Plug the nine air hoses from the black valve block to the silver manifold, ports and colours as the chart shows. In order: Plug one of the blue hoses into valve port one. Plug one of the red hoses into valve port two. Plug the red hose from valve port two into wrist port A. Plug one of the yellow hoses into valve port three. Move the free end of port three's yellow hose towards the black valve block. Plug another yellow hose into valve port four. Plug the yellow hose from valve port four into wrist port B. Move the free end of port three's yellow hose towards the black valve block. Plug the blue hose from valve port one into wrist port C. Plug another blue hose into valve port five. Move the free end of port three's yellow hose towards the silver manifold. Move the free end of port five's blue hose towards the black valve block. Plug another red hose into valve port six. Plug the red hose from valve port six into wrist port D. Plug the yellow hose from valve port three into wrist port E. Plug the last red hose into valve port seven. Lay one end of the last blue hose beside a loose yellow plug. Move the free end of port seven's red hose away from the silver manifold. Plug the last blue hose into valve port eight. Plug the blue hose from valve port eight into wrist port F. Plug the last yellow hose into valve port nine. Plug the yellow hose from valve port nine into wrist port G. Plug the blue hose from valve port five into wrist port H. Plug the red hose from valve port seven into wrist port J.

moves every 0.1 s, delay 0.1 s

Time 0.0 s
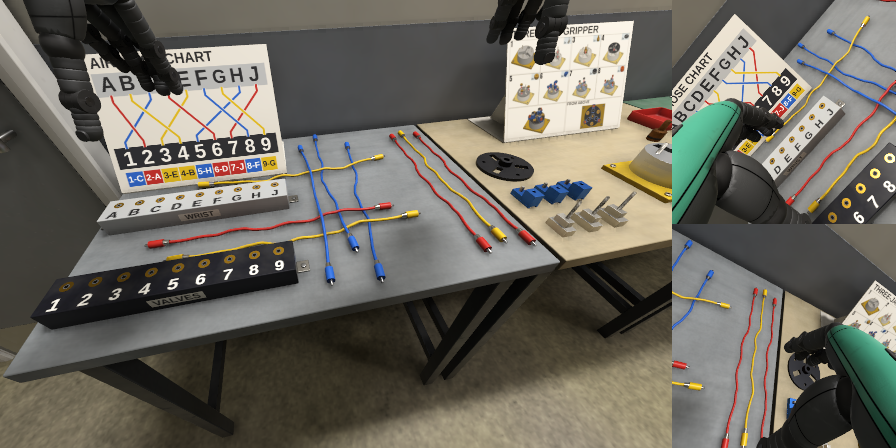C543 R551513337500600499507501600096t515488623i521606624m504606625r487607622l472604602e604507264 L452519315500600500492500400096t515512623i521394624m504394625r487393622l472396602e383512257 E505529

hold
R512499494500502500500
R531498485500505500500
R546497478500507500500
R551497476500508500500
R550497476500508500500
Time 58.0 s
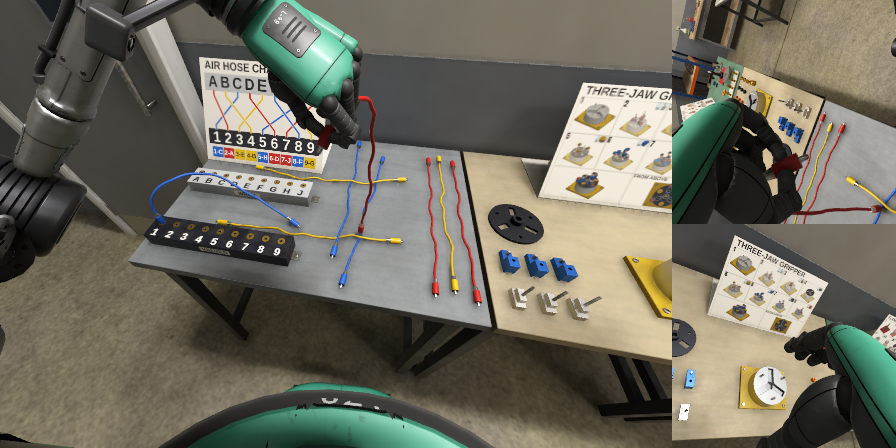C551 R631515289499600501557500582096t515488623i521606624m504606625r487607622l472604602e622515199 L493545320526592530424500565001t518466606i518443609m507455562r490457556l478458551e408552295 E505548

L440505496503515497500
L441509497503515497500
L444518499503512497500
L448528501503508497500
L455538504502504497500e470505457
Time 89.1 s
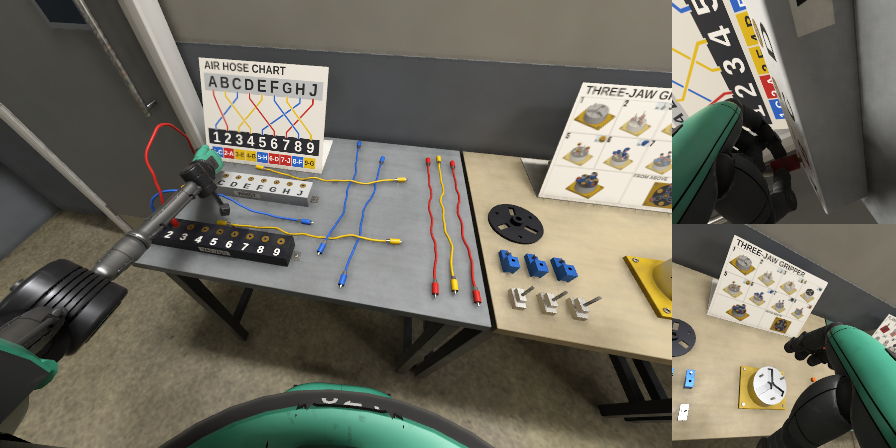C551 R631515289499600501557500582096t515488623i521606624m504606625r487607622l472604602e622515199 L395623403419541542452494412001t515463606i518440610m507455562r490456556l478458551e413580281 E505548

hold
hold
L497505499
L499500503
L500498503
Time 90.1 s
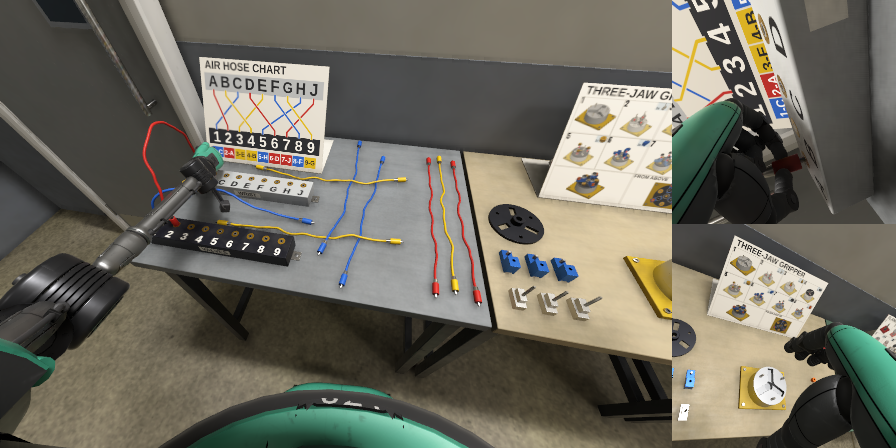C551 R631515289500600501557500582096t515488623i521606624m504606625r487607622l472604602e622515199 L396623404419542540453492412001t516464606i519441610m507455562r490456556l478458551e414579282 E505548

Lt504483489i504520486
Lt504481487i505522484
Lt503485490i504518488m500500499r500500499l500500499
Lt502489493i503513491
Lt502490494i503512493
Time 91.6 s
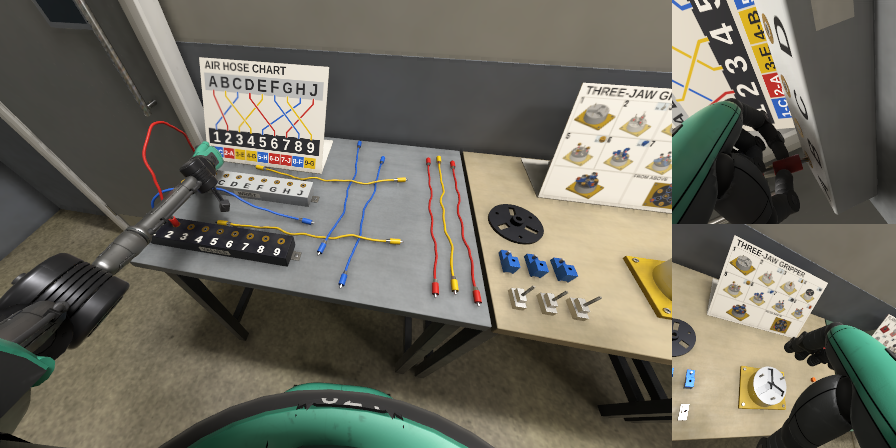C551 R631515289499600501557500582096t515488623i521606624m504606625r487607622l472604602e622515199 L396622404419542540453492412002t516465606i521441610m507455562r490457555l478458550e414578283 E505548

L498498498t503481488i500520485
L499493499t505480487i503521484
L499491500t504483490i504519488
L501492500t503487493i503515491m500500499
Lt503490494i503512493
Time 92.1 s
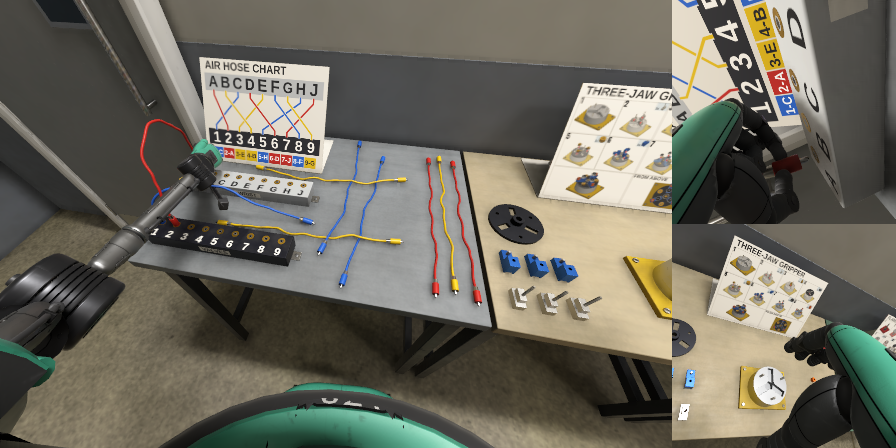C551 R631515289500600501557500582096t515488623i521606624m504606625r487607622l472604602e622515199 L396619404419542540453492412002t516465606i518442609m507455562r490457555l478458550e413578282 E505548

L501498500
hold
hold
hold
hold
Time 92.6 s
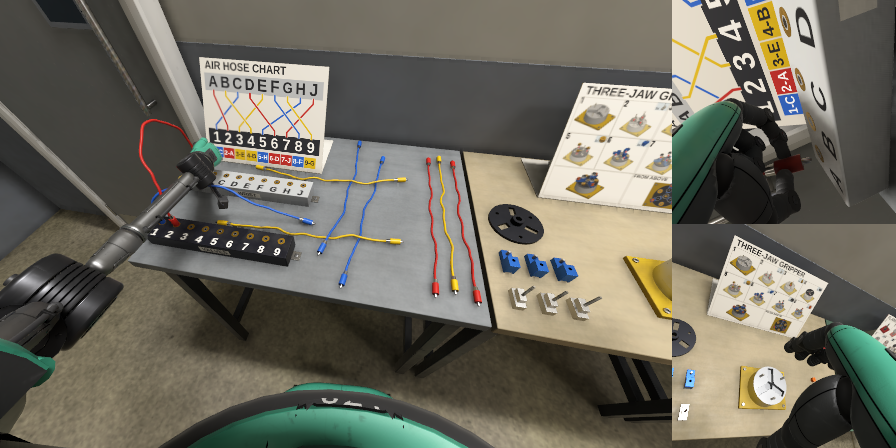C551 R631515289500600501557500582096t515488623i521606624m504606625r487607622l472604602e622515199 L396619404419542540453492412002t517465606i522442610m507455562r490457555l478458550e413578282 E505548

hold
hold
hold
L498501500506500498500
L497502499513500497500
L497504498516500496500t502488494i499513492m500500501r500500501e503512489
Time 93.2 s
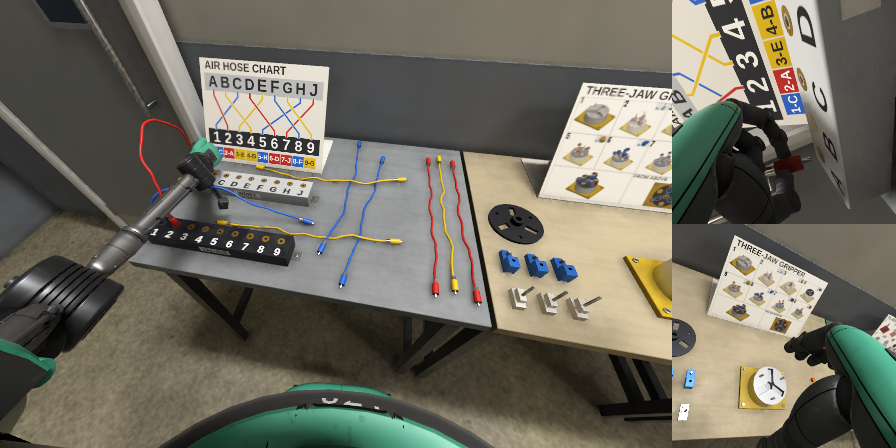C551 R631515289500600501557500582096t515488623i521606624m504606625r487607622l472604602e622515199 L395620404420539545453503412002t517465606i522442610m507455562r490457555l478458550e413580280 E505548

L498504498515500496500t502486492i499515490
L498505499510500498500t503485491i499516489
L499506499t503484490i499517488
L500506500t503488493i500513492m500500499r499500499
L500505500t503489494i501511493
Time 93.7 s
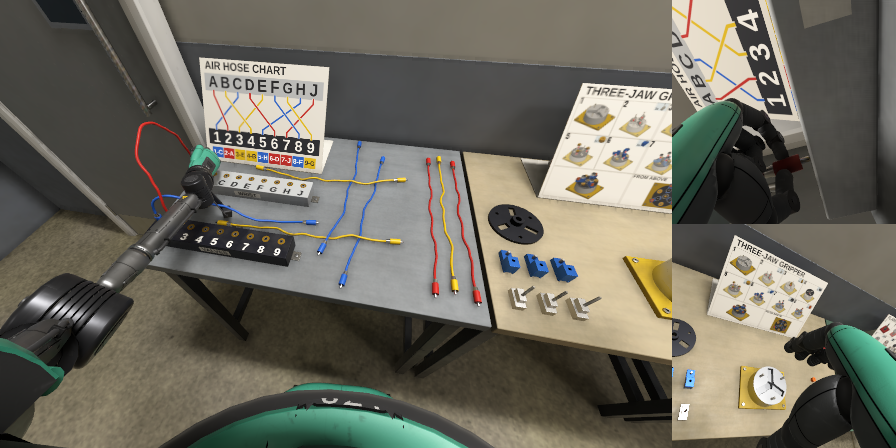C551 R631515289500600501557500582096t515488623i521606624m504606625r487607622l472604602e622515199 L395622404421536549453514413002t516465606i520442609m507455563r490457556l478458550e416583278 E505548

L500504500t503488494i501513493
Lt503486492i501515491m500500501
Lt504484490i502517489m500500501
Lt505481489i504519488
Lt505480487i504521486
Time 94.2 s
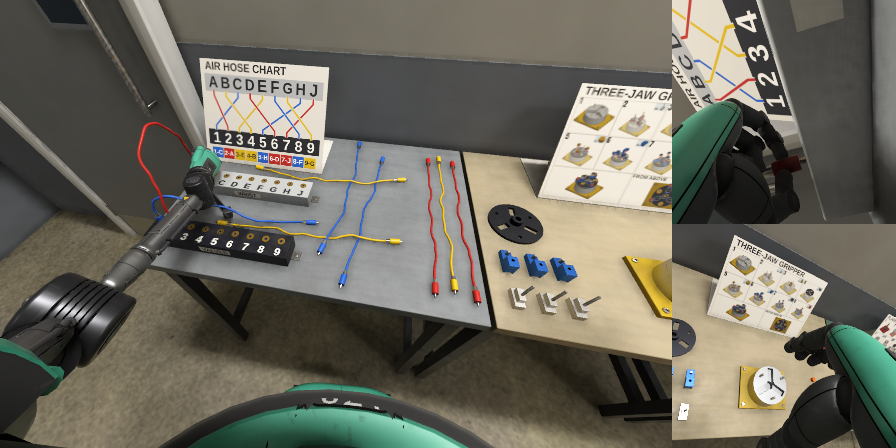C551 R631515290499600501557500582096t515488623i521606624m504606625r487607622l472604602e622515200 L395622404421536549453515413002t516465606i519442609m507455563r489457555l478458550e416583279 E505548

Lt505478485i504522484
hold
hold
hold
L499499500
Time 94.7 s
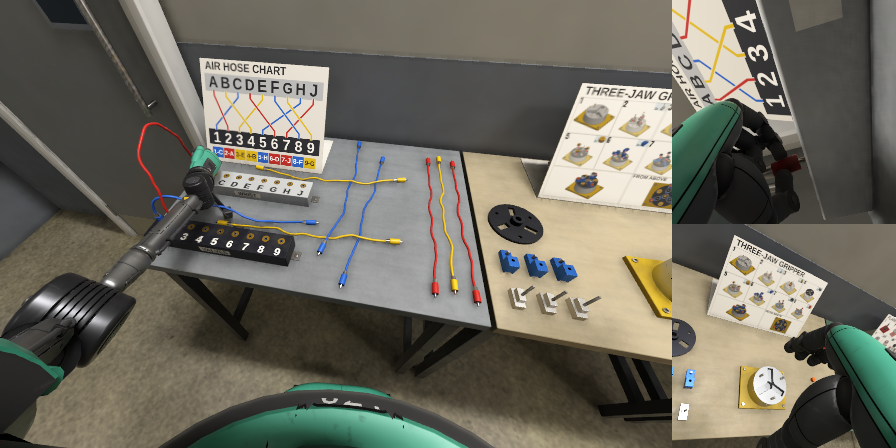C551 R631515290499600501557500582096t515488623i521606624m504606625r487607622l472604602e622515200 L395622404421536549453514413002t516465606i518442609m507455563r489457555l478458550e416583279 E505548

L500496500
L499493501
L500491500t503481487i504519487m500500499
Lt503485491i503515491m500500498r500499499l500500499
L500497499t502490494i502511494
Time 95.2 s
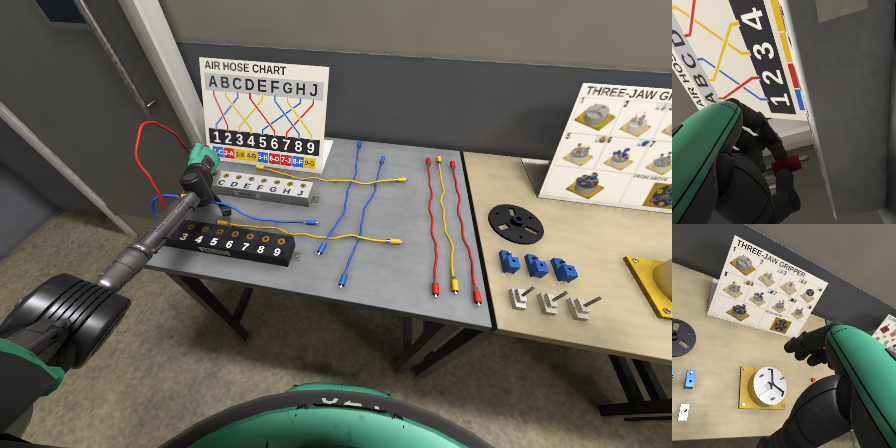C551 R631515289500600501557500582096t515488623i521606624m504606625r487607622l472604602e622515199 L395619404421536549453514413002t517465606i518442609m507455561r489456555l478458550e414583278 E505548

Lm499500500l500500501
Lm500500501l500500501
Lt502489493r500501501
hold
L501501500497500501500
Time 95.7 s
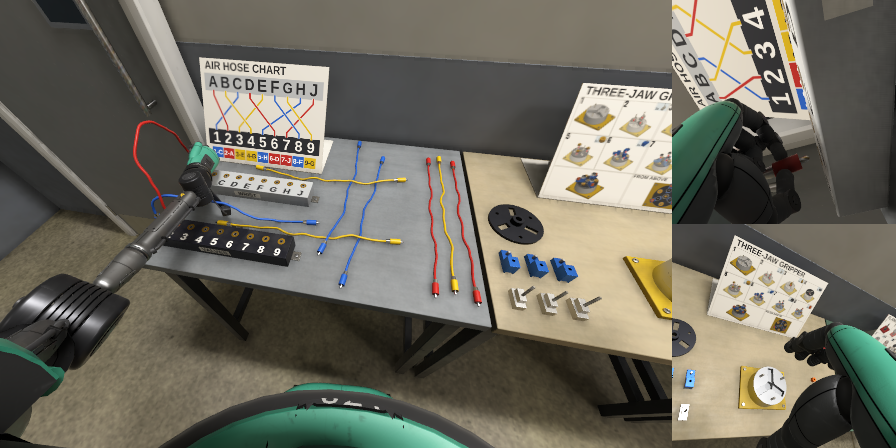C551 R631515289500600501557500582096t515488623i521606624m504606625r487607622l472604602e622515199 L395619404421536549453514413002t517465606i518442609m507455562r490457556l477458550e414583278 E505548

L503504499491500503500
L503506499489500504500
L502507499493500503500t501488493i502512494
L500506500497500501500t501487492i502513493
L500506500
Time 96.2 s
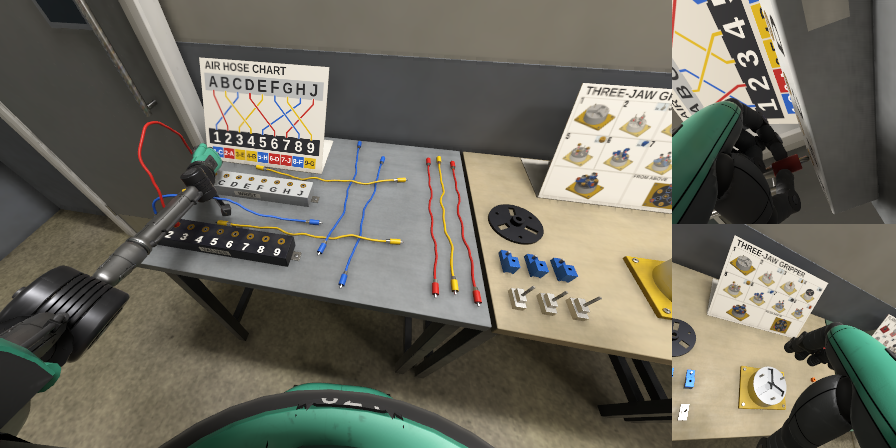C551 R631515289500600501557500582096t515488623i521606624m504606625r487607622l472604602e622515199 L395622403419538545453502412002t516465606i518442609m507455562r490457556l477458550e414581280 E505548

L500505499t502489493i502512493
Lt502488493
Lt503486491i503515491
L499503500t503484490i504517490
Lt503482488i504519488
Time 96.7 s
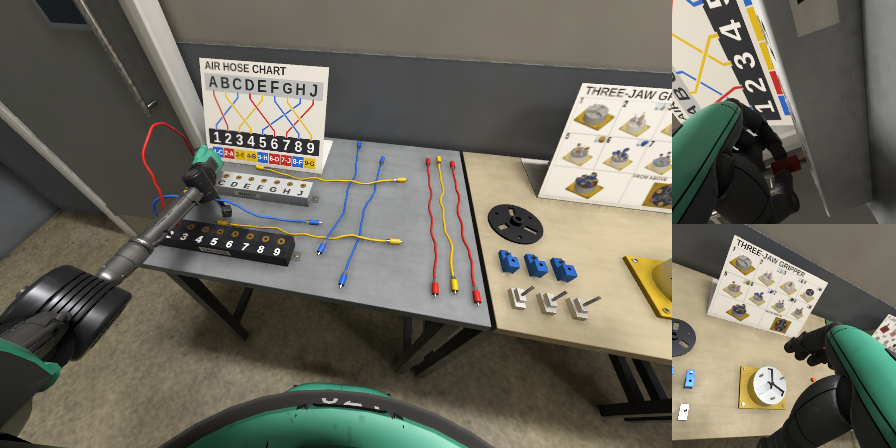C551 R631515290499600501557500582096t515488623i521606624m504606625r487607622l472604602e622515199 L395623403419538545453502412002t516465605i518441610m507455562r490457556l477458550e415581280 E505548

Lt504480487i504521486
Lt504478485i505523484
hold
L499505499
L499508498
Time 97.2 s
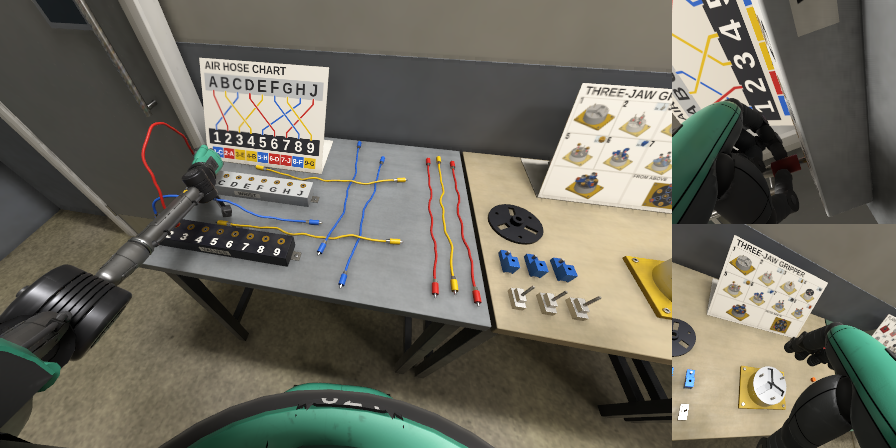C551 R631515289499600501557500582096t515488623i521606624m504606625r487607622l472604602e622515199 L395623403419538545453502412002t516465606i518441610m507455562r490457556l477458550e415581280 E505548

L498511497
L497513497
L496513497
L496513496
L496513495
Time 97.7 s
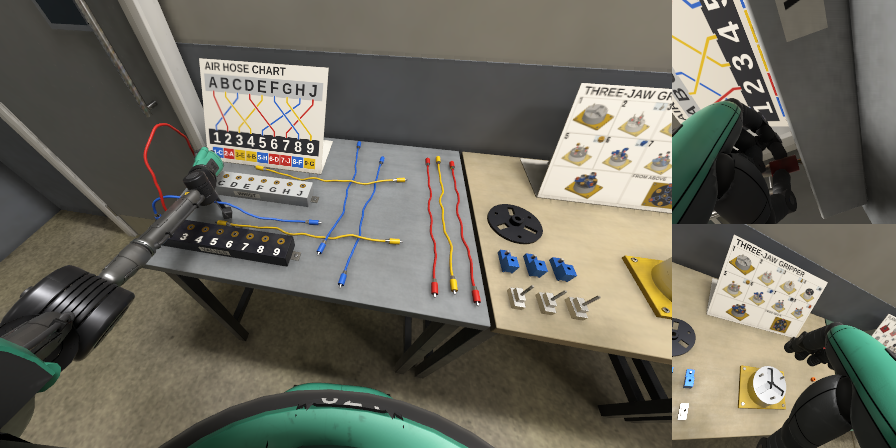C551 R631515290499600501557500582096t515488623i521606624m504606625r487607622l472604602e621515200 L395624403419538545452503412001t514464605i518441610m507455562r490457556l477458550e415582280 E505548

L495513495t506480487i506524481
L494513494
L494512494
hold
hold
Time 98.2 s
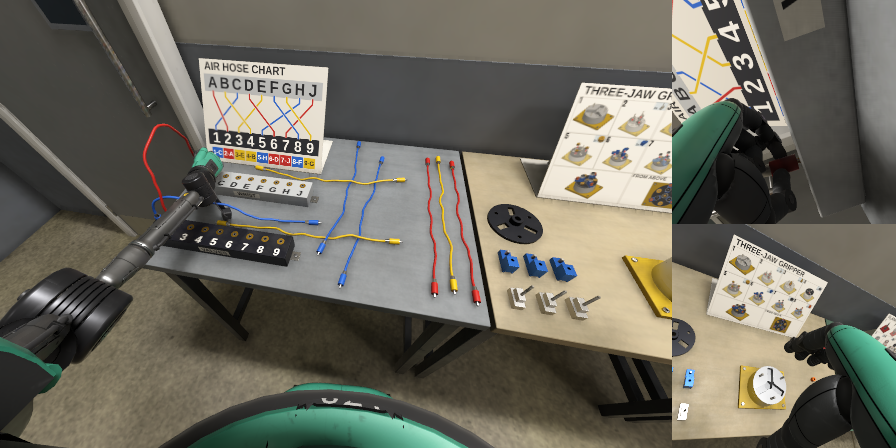C551 R631515290499600501557500582096t515488623i521606624m504606625r487607622l472604602e621515200 L395624403419538546452504412001t515463605i518440610m507455562r490457556l477458550e414582279 E505548

hold
L494512493
hold
L493512494
L492512495
L493512497
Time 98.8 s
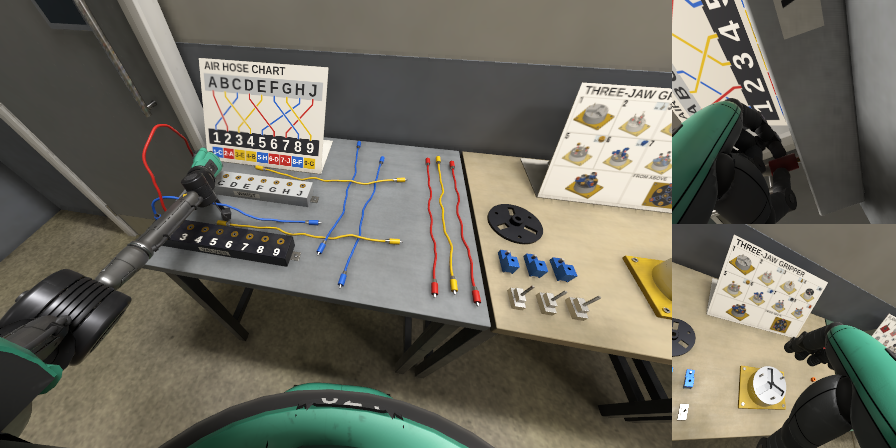C551 R631515290499600501557500582096t515488623i521606624m504606625r487607622l472604602e621515200 L395624403419538546452504412001t515463605i518439610m507455562r490457556l477458550e414582279 E505548

L494512499
L496512499
L498512498
L499512495
L499512493
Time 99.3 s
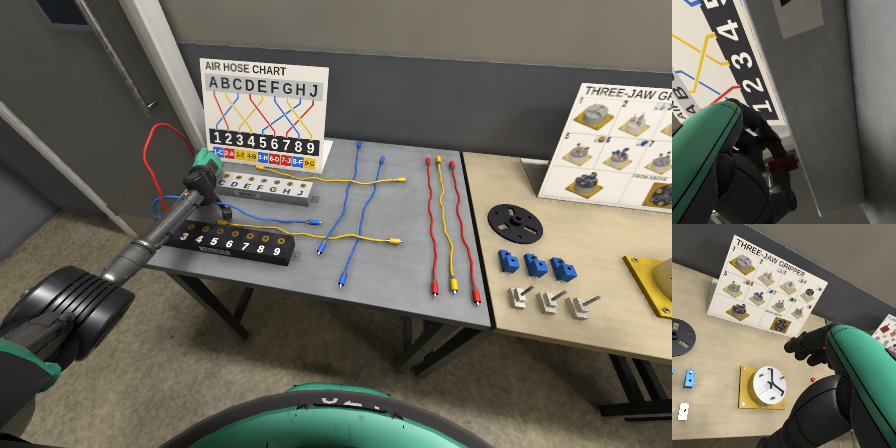C551 R631515290499600501557500582096t515488623i521606624m504606625r487607622l472604602e622515200 L395624403419538545452503412001t515463605i518440610m507455562r490457556l477458550e415582280 E505548

L498511492
L497511491
L496511492
L495511493
hold
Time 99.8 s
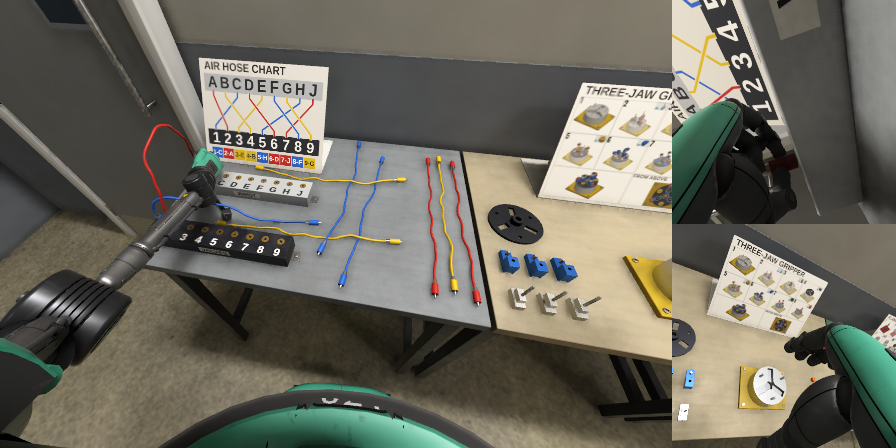C551 R631515289499600501557500582096t515488623i521606624m504606625r487607622l472604602e621515199 L395624402419538545452504412001t515462605i518439610m507455562r490457556l477458550e414582279 E505548

hold
hold
L498505498
L500500502
L500498503
L500496501
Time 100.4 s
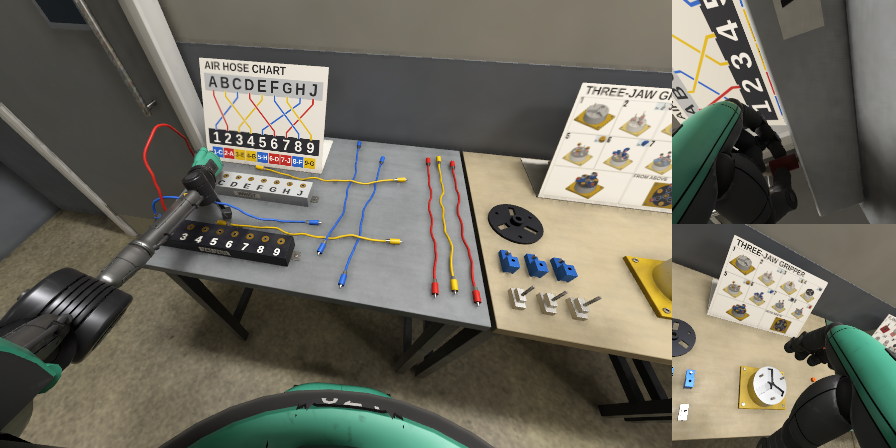C551 R631515289500600501557500582096t515488623i521606624m504606625r487607622l472604602e622515199 L395624403419538545453502412001t516464606i518440609m507455562r490457556l477458550e415582280 E505548

hold
hold
hold
L500500499
L500503499
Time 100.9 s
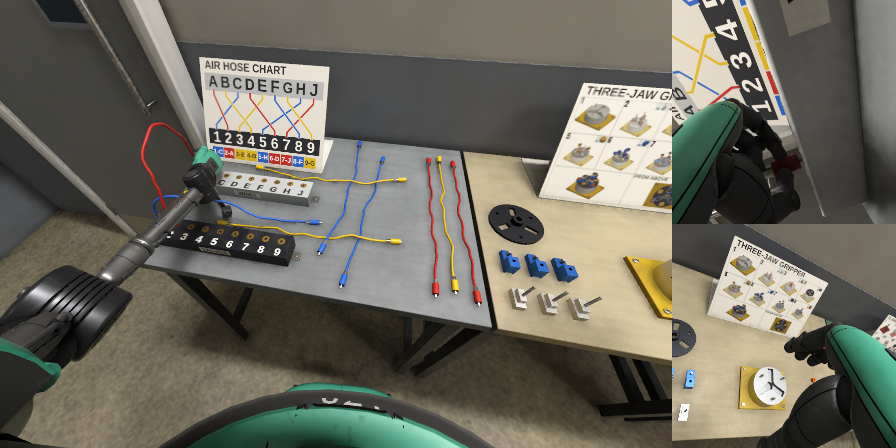C551 R631515289500600501557500582096t515488623i521606624m504606625r487607622l472604602e622515199 L395624403419538545453502412001t517464606i518441609m507455562r490457556l477458550e415582280 E505548

L500506498t503479485i505523483
L500508498t502482488i504520486
Lt502483489i504520487
Lt504481487i505522485
Lt505479485i505524482
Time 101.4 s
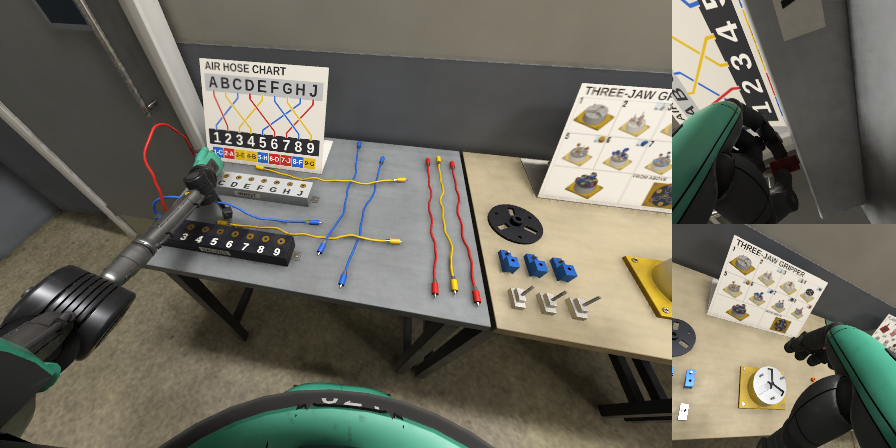C551 R631515290499600501557500582096t515488623i521606624m504606625r487607622l472604602e622515200 L395624403419538545453503412001t515464606i518441609m507455562r490457556l477458550e416582280 E505548

hold
Li506523483
L498507499
L497508499
L497508499
L496508499
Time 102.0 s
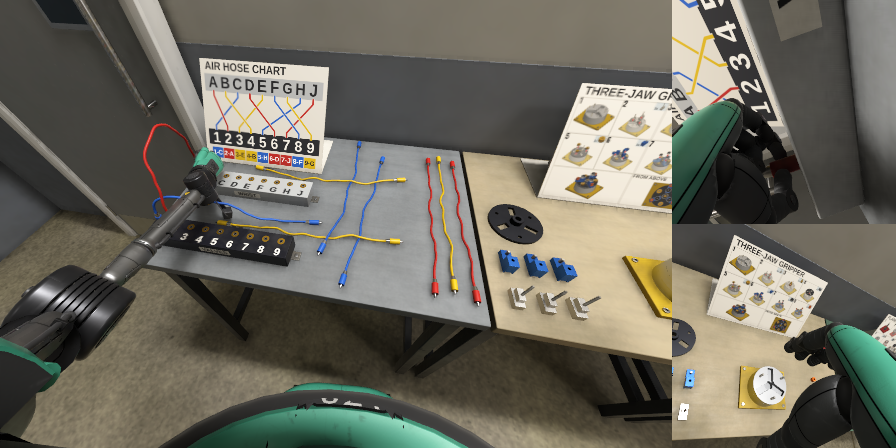C551 R631515290499600501557500582096t515488623i521606624m504606625r487607622l472604602e622515200 L395625403419538545452503412001t516464606i518441609m507455562r490457556l477458550e416582280 E505548

L496508499
hold
hold
hold
hold
L499504499
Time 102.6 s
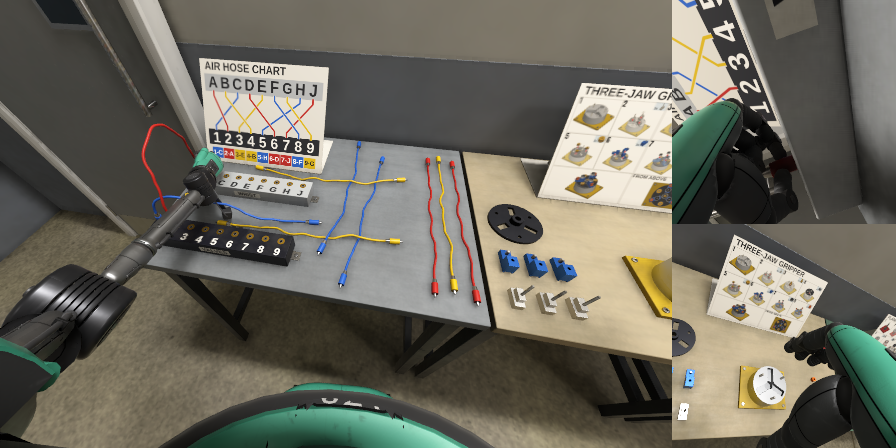C551 R631515290499600501557500582096t515488623i521606624m504606625r487607622l472604602e622515200 L395625404419538545452503412001t515464606i518441609m507455562r490457556l477458550e416582281 E505548

L500500500
L500498500
L500496500
Lt504480486i505522485
Lt502483489i504518488
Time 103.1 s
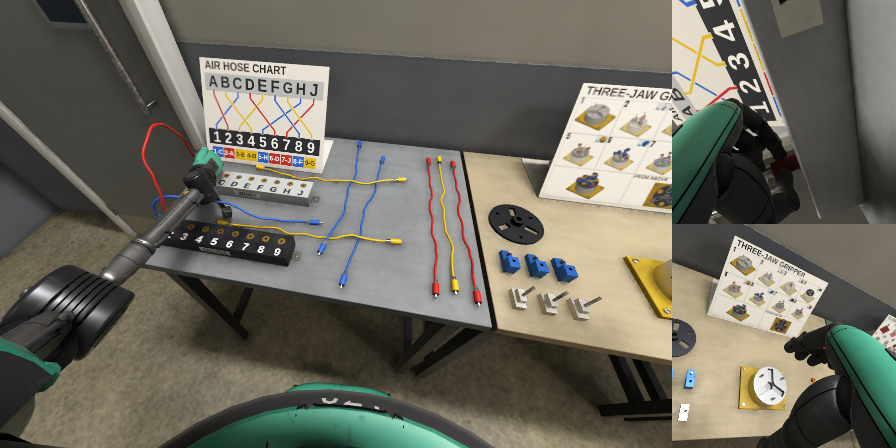C551 R631515289500600501557500582096t515488623i521606624m504606625r487607622l472604602e622515199 L395624403419538544453502412001t517465606i518441609m507455562r490457556l477458550e416582280 E505548

Lt502481487i504520486
Lt503479485i505522484
Lt503478484i505523483
hold
Lt501488493i502513493
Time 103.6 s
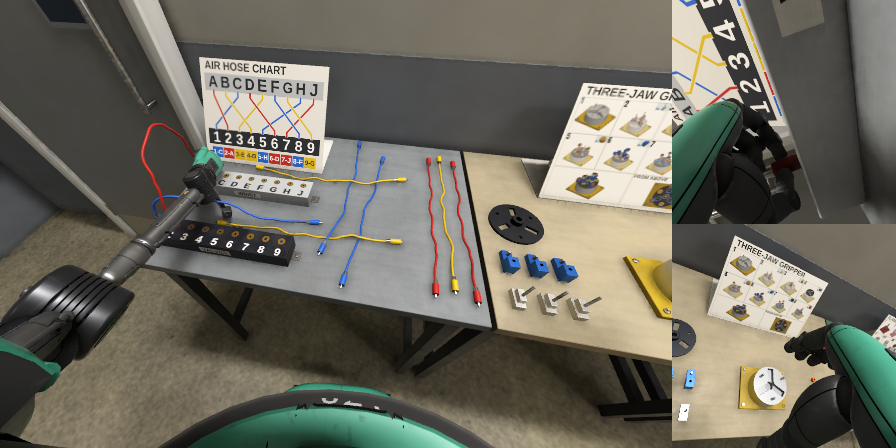C551 R631515289500600501557500582096t515488623i521606624m504606625r487607622l472604602e622515199 L395624403419538544453502412001t517465606i518441609m507455562r490457556l477458550e416582280 E505548

L500500499t501500500i501500500
Lt500501500i501499500
L500501499t500502500i501498500
Lt500502500i500498500
Lt500503500i500497500
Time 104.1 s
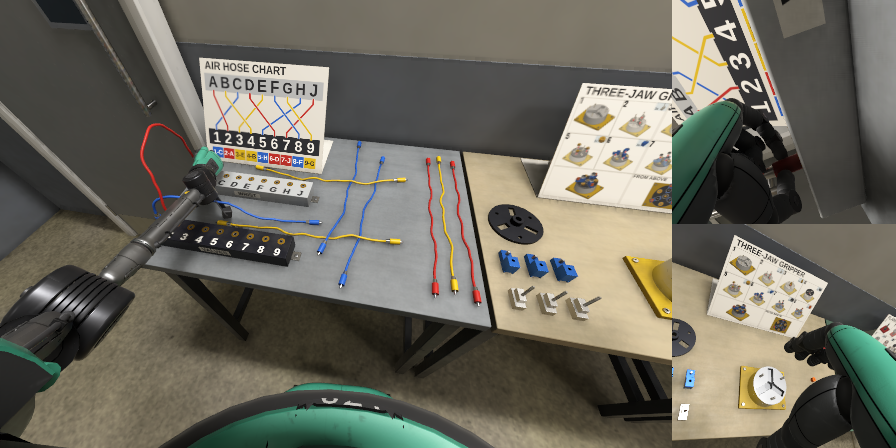C551 R631515289499600501557500582096t515488623i521606624m504606625r487607622l472604602e622515199 L395624403419538545453502412005t517467606i519439610m507455562r490457556l477458550e416582280 E505548

L504499498t500508501i499491499m500501504r500501504l500500502
L511497494t500506501i499493498m500501506l501502505
L515493491t500504500i499496498r500502507l501503506
L516489491i499500499m500500506r500500504l501501503
L514485492m500500506r500499503l501502503
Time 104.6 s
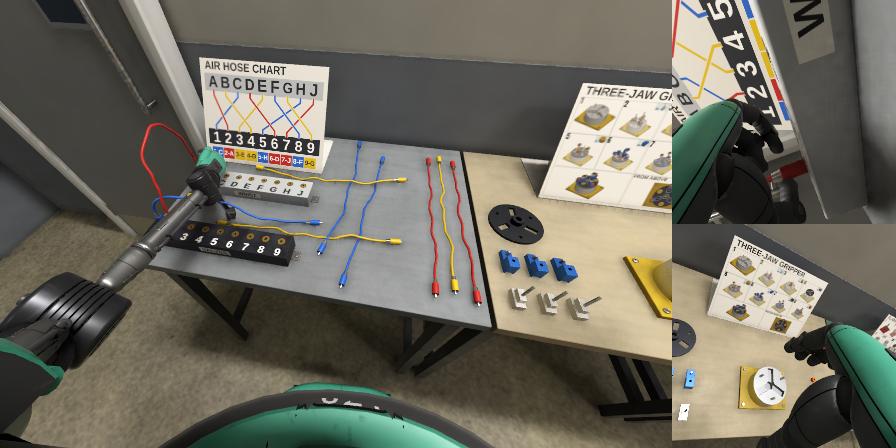C551 R631515289500600501557500582096t515488623i521606624m504606625r487607622l472604602e622515199 L401621400419538545452502412014t517473606i517432608m507456570r490459562l478460556e414583277 E505548

L512484493r500500502l501501503
L511483494i500501500m500501503r500500502
L511483494
L520482490497499495500r500501501e493498497
L535483483492498486500r500501501l500500501e494498498
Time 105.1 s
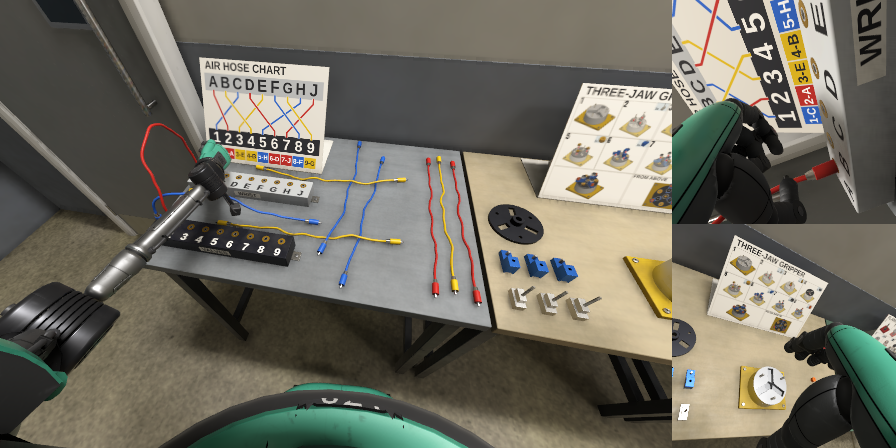C551 R631515289500600501557500582096t515488623i521606624m504606625r487607622l472604602e622515199 L409612396421543543453502412014t517474606i517433608m507457574r490459565l479461559e411583274 E505548

L549483477489498478500
L555484475487497475500r500501501
L556486474487497475500
L556487475487496476500
L556491474488496476500
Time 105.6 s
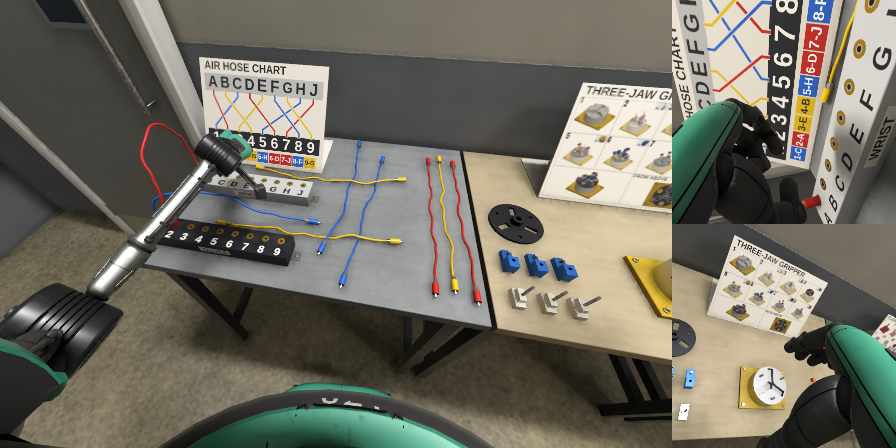C551 R631515289500600501557500582096t515488623i521606624m504606625r487607622l472604602e622515199 L434607384441576529458502409013t517474606i517433608m507457574r490460566l478461560e414585275 E505548

L556493475489495476500
L556497474489495477500
L556499475490495477500
L555500474491495478500
L555500474491494479500
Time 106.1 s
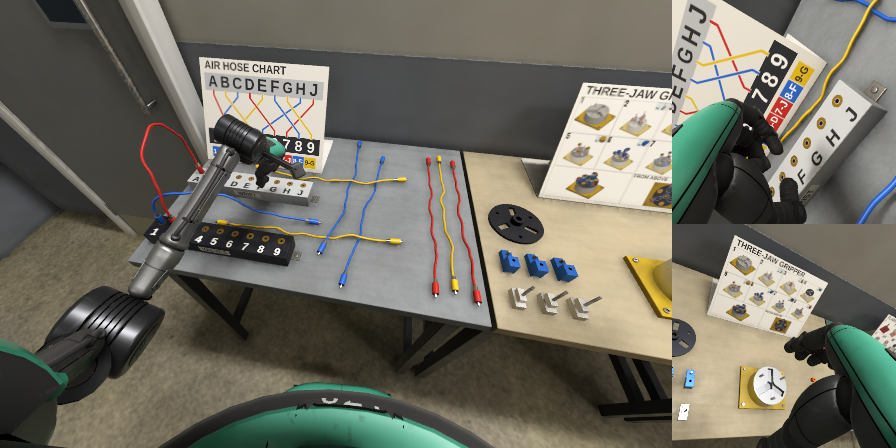C551 R631515289500600501557500582096t515488623i521606624m504606625r487607622l472604602e622515199 L466606369478597509467501406013t517474606i517433608m507457574r490460566l478461560e427590276 E505548

L555500474492494479500
L555500475493494479500e521508493
L555500475494494480500e510504495
L555500475495494481500e504501498
L555501474495494482500e502502498
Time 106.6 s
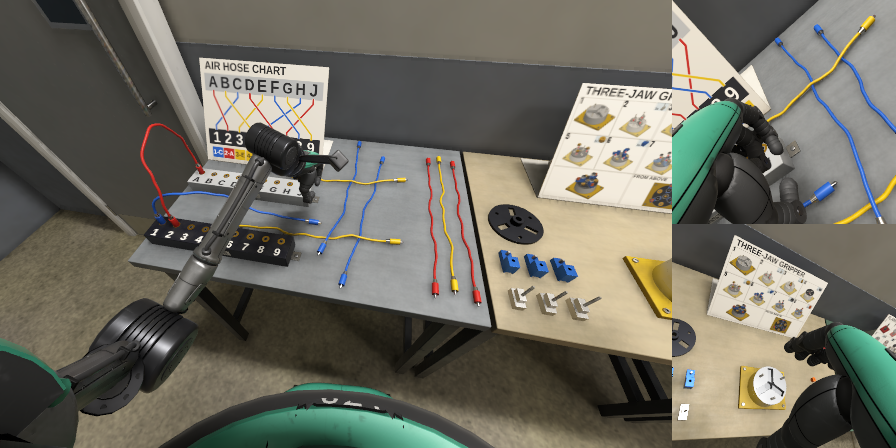C551 R631515290500600501557500582096t515488623i521606624m504606625r487607622l472604602e622515199 L493607358508600499477501403013t517474606i517433608m507457574r490460566l478461560e436594273 E505548

L555500473496494482500e505503497
L555502474496494483500e506503497
L555507474497494484500e505502497
L552516476498493485500e503502497
L548528477498493487500e501502496
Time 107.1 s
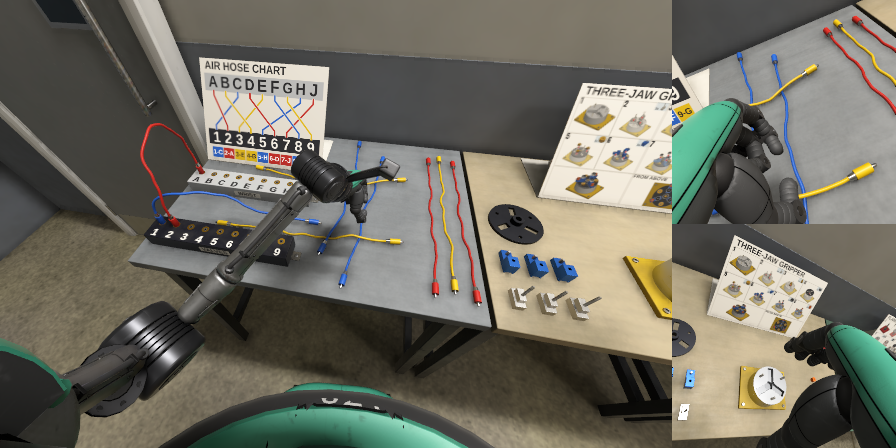C551 R631515290499600501557500582096t515488623i521606624m504606625r487607622l472604602e622515199 L521610344536593496488500401013t517474606i517433608m507457574r490460566l479461560e438595272 E505548

L540535481499494490500e502502497
L531535485500496494500e503501499
L520526491500498497500e504501499
L509513496
L502504499
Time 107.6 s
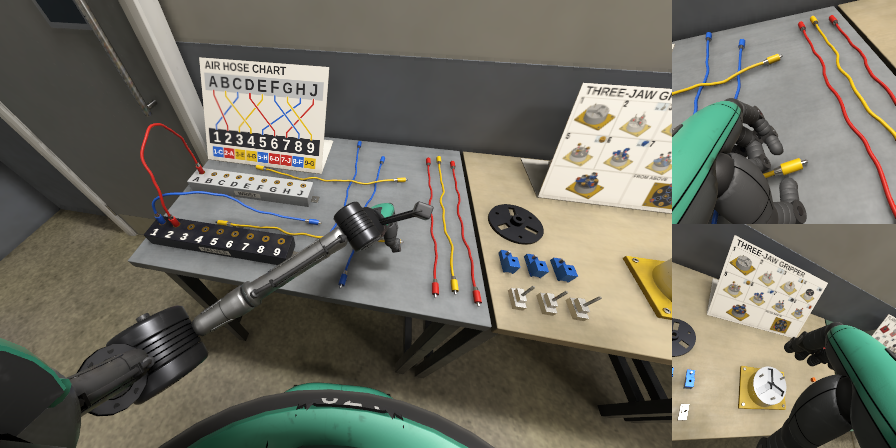C551 R631515289500600501557500582096t515488623i521606624m504606625r487607622l472604602e622515199 L536623338545589497494500400013t517474606i517433608m507457574r490460566l479461560e440596271 E505548

hold
hold
L501513509
L503527517
L504532518500501500500
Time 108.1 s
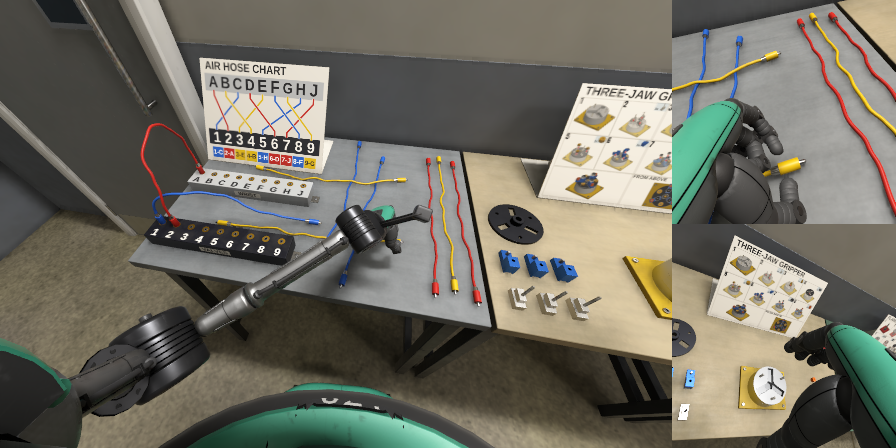C551 R631515289500600501557500582096t515488623i521606624m504606625r487607622l472604602e622515199 L537631342545589497494500400013t517474606i517433608m507457574r490460566l479461560e442595272 E505548

L503527513
L501521506
L500516502
L499509500
L499504500
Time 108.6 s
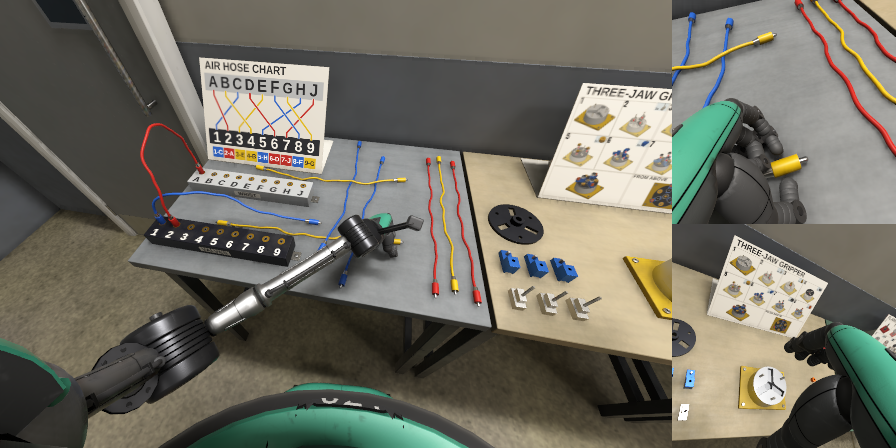C551 R631515289500600501557500582096t515488623i521606624m504606625r487607622l472604602e622515199 L537639344546589497493500400013t517474606i517433608m507457573r490460566l479461560e444596272 E505548

hold
Lm499499501
Lm499499502
Lt500495500i500505500
Lm500500501
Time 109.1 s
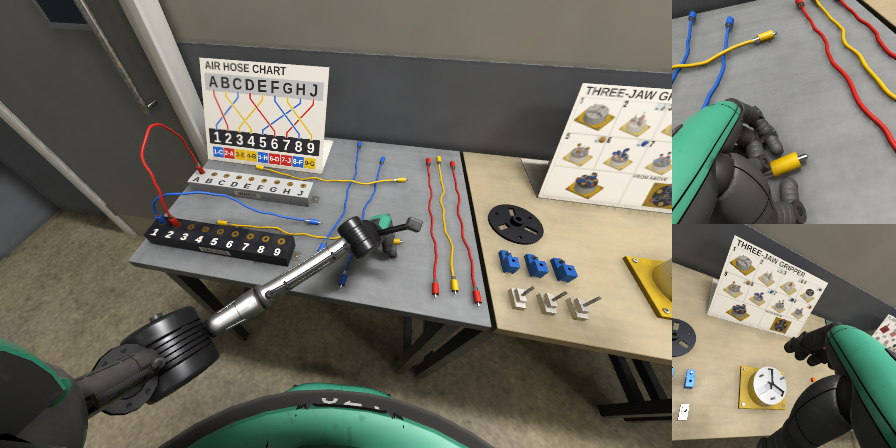C551 R631515290500600501557500582096t515488623i521606624m504606625r487607622l472604602e622515199 L537639344545589497493500400013t517473606i517434608m506456573r490460566l479461560e444596271 E505548

Li501505500
Lt500498500i501505500
Li501505500
Lt500498500i500505500
Lt500497500i499500500
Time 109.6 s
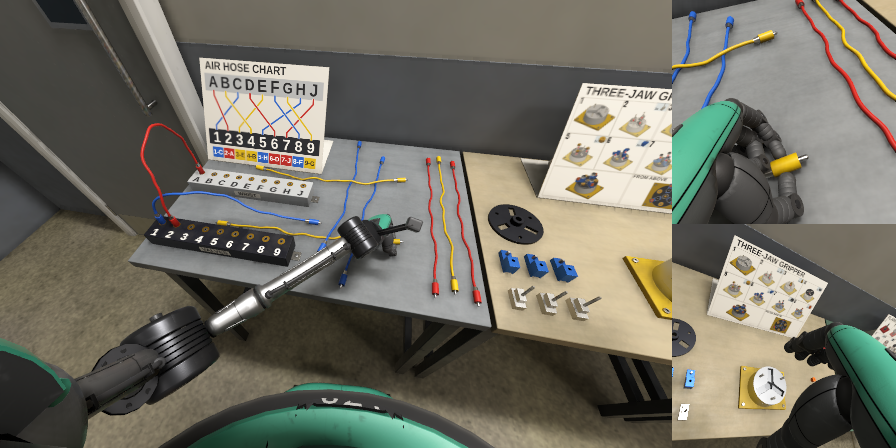C551 R631515290500600501557500582096t515488623i521606624m504606625r487607622l472604602e622515199 L537639344545589497493500400004t518468607i518441608m506457573r490460566l479461560e444596271 E505548

Lt500497498i500504497
Lt502488493i503513492m500500498r500500497l501499498
Lt502481488i504520487m500500497
L503488499500501501500t503479487i504520486m500500497r500500497l501500497
L509466498500504501500t503479488i502519488m500500497r500500497l501500497
